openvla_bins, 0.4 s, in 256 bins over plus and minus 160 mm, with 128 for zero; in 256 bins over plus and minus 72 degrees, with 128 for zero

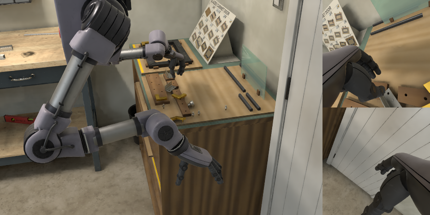R 109 216 1106, 5 91 42, 97 -13 18, 96, tips 15 -12 123, 26 105 124, 5 106 125, -16 106 122, -40 102 103. L 75 -160 1743, 4 86 50, -70 38 -60, 26, tips 15 -26 124, 22 -67 125, 5 -67 125, -11 -40 66, -27 -38 60. Base. Camera 843, -4 -86 -51

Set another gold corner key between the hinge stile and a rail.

128 128 128 128 128 128 255 128 128 128 128 128 128 128 128 128 128 128 128 128 128 128 120 171 86 129 129 128 68 128 128 128 128 128 128 128 128 128 128 128 128 128 128 127 128 128 128
